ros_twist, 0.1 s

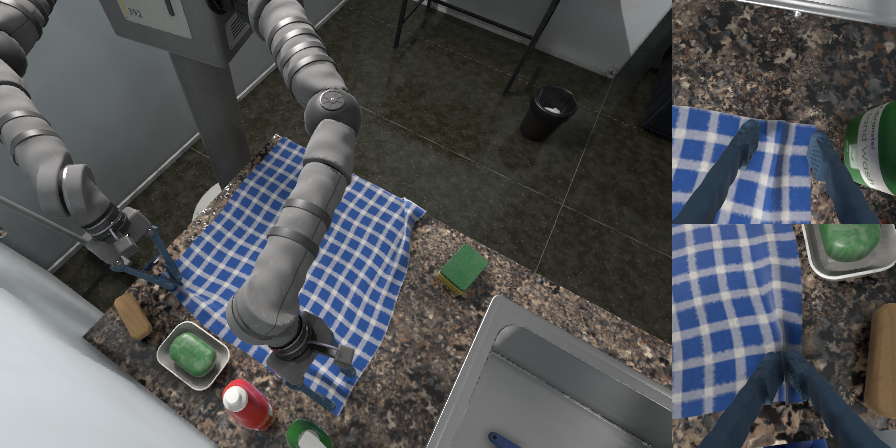R 589 276 20, 10 49 -86, 98 -21 0, 3. L 656 659 40, 12 51 -85, 97 -23 0, 50. Camera 744 660 774, -46 -14 -87, -36 93 4

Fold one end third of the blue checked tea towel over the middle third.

right_twist: {linear: {x: 0.000, y: 0.000, z: 0.000}, angular: {x: 0.00, y: 0.00, z: 0.00}}
right_gripper: {position: 0.006}
left_twist: {linear: {x: 0.034, y: -0.008, z: -0.037}, angular: {x: 0.00, y: 0.00, z: 0.00}}
left_gripper: {position: 0.034}
